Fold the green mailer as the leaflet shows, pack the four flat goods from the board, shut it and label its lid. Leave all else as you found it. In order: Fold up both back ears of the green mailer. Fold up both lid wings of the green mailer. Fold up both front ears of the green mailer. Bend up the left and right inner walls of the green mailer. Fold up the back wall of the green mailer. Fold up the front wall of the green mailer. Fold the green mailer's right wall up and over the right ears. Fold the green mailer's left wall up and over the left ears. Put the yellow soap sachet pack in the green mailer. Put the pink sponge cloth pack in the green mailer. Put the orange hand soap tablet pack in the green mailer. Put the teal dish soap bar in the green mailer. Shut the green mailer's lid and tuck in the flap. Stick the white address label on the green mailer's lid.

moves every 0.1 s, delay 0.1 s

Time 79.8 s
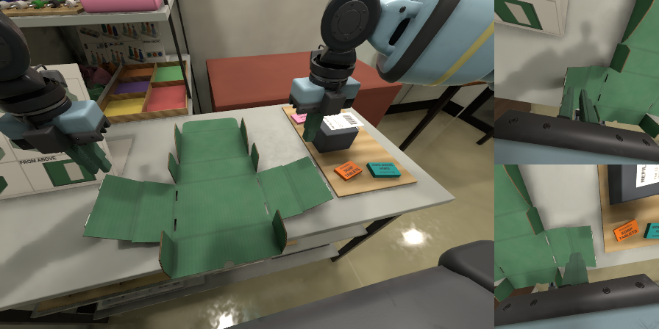C549 R536569324498600495597503522000e609524298 L436570307500600500599500513026e381526254 E487548

R489509447492501505500 L558514500500516500521e530500531
R489508447492501505500 L556515499500516500500
R489509448492501505500e506506497 L553518499500516500517
R489508448492500505500e506502497 L548522501500517500500
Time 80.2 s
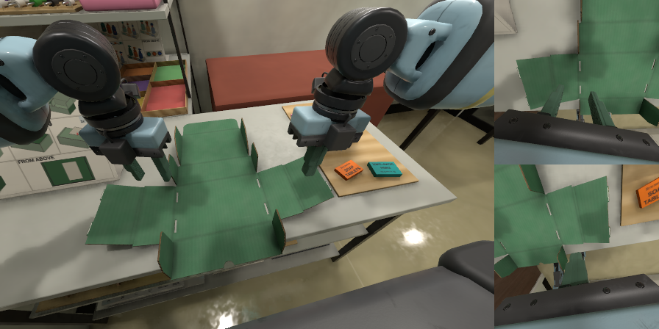C549 R532571304492599486597511520000e611526296 L457575306500600500600500491053e391526264 E487548

R488511449492500505500 L543529503500518499515
R487518455493501504500 L537532504500519499500
R487526462495501503500 L534535504500519500514
R487533472 L533536505500518500500
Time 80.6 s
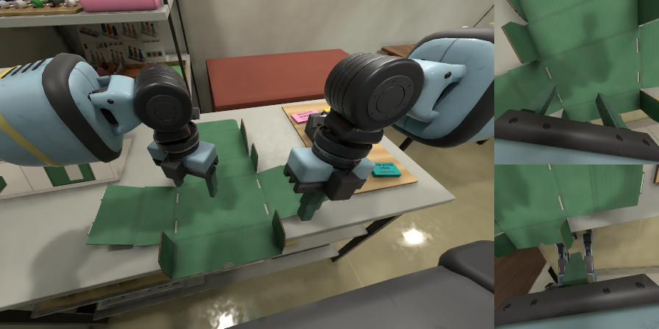C549 R526580282485596476596519518000e611530297 L477590308500600499592500461089e407534276 E487548

R488535481 L531534505500517499500
R493523490 L518521503501510499500
L506507501501503500500
hold
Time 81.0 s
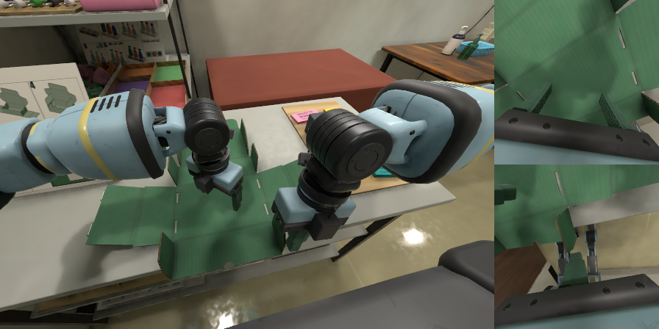C549 R523590277485596476596520518000e608535300 L485599309500600500585500447090e414540279 E487548

L500500500500500500500
R500500500499500500500 L499500500
hold
R500505498e501498500 L501504498500501500500
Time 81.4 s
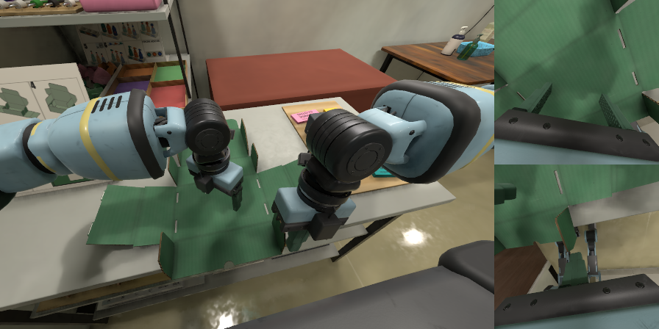C549 R523590277485596475596520518000e608535300 L485599309500600500585500447090e414540279 E487548

R500514495500502500500 L503512496500502500500
R499516495 L503518495500502500500
R499509500500501500500 L501520498
R498498509501501500500 L500514500e500504500
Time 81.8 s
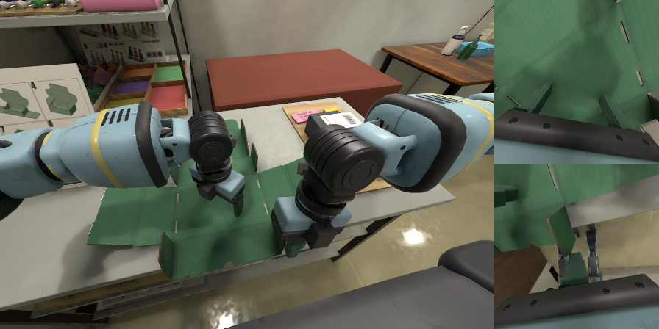C549 R522595275484596475597520516000e607536300 L486605308500600500584500445089e415543279 E487548

R497487518503500501500
R495482525504500501500 L500513500
R494482530506500501500
R492486535507500501500
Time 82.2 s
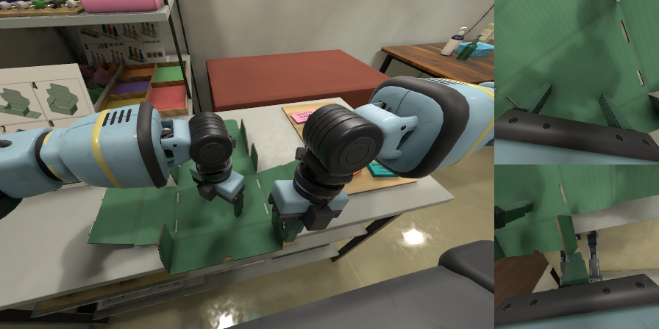C549 R521589283484596479597520517000e607534301 L486605308500600500584500445089e415543280 E487548

R492492539507501502500
R492500541507501502500e496496502
R492508541507501501500
R494503538505500500500
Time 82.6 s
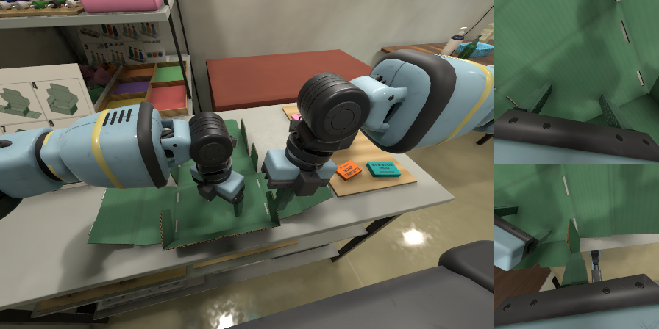C549 R518585298481597488596521518000e606532301 L486605308500600500584500445089e415543280 E487548

R497485534503500498500
R496477538503500497500
R492488549503500495500
R489500558503500493500e468494512
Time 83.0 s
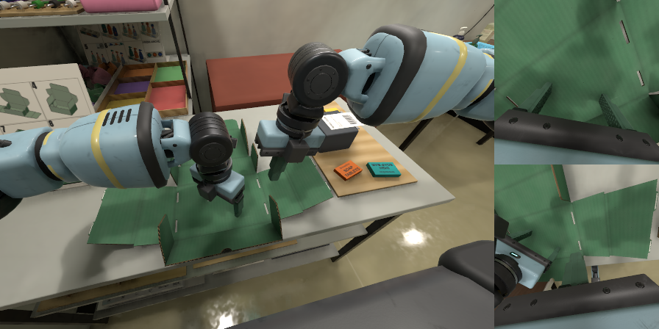C549 R516580314484598493597517520000e602529303 L486605308500600500584500445089e415542280 E487548

R489504562503500492500e463494512
R488503562504500493500e460496511
R488504562504500493500e457501510
R487512555503500494500e456505509
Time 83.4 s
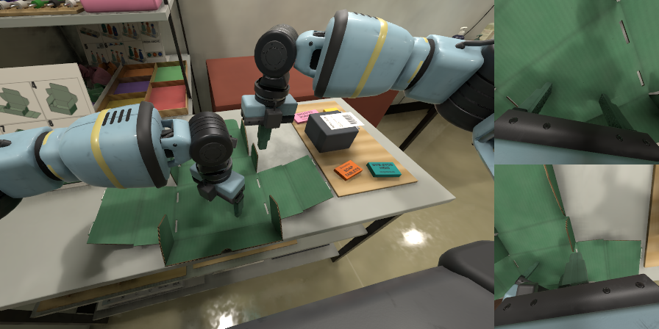C549 R511580339495600497598506520000e586527308 L486604308500600500584500445089e415542280 E487548

R487527543502500496500e462512506
R490536528502500497500
R494536516
R498526506
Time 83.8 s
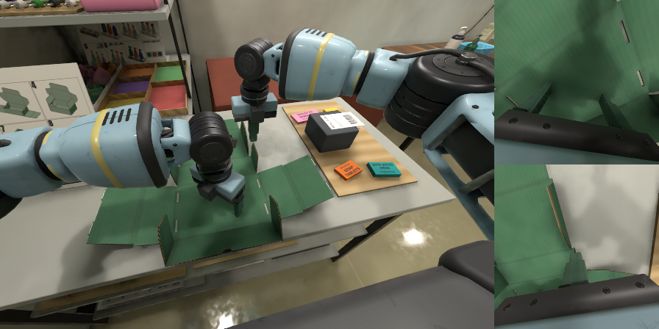C549 R506593355501600499598499520000e569534311 L486604308500600500584500445089e415542280 E487548

R501513499
R502498492503500503500
R503487486508500506500
R504481481512499509500
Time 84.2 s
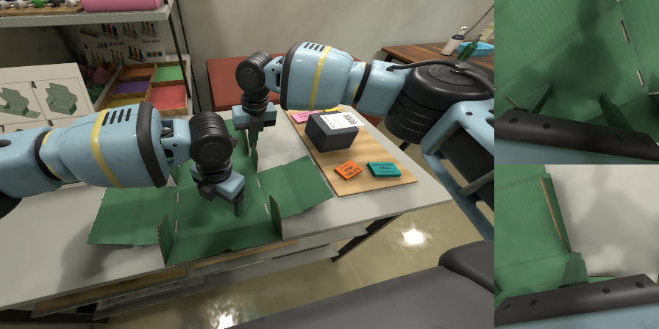C549 R507593352496600506598502520000e576534311 L486604308500600500584500445089e415542280 E487548

R505482476512499510500
R505486473512498510500e540489490
R505491471512498509500
R506496469512497509500
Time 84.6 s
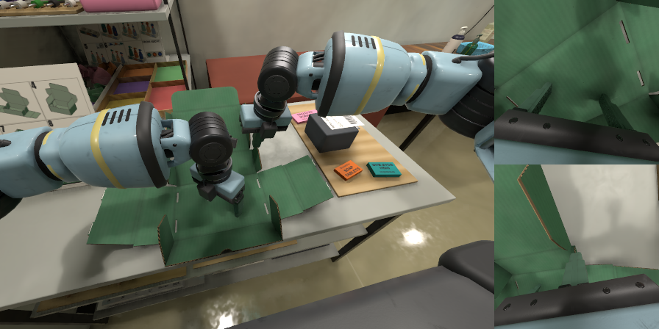C549 R509585342482595527596512523000e593529306 L486605308500600500584500445089e415542280 E487548

R507502469511497510500
R506508471511496509500
R506513473511496508500
R504515480508497506500
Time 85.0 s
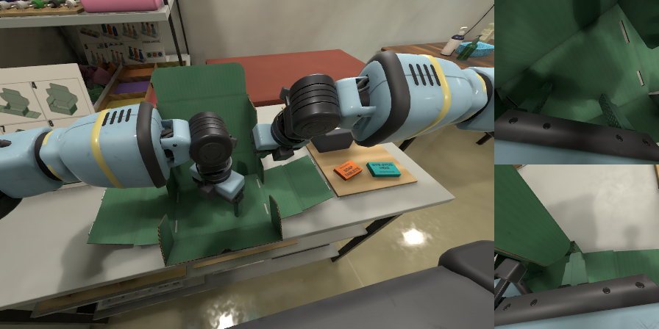C549 R511585332469585542593520530000e603531303 L486605308500600500584500445089e415542280 E487548

R502515491
R500513499
hold
hold
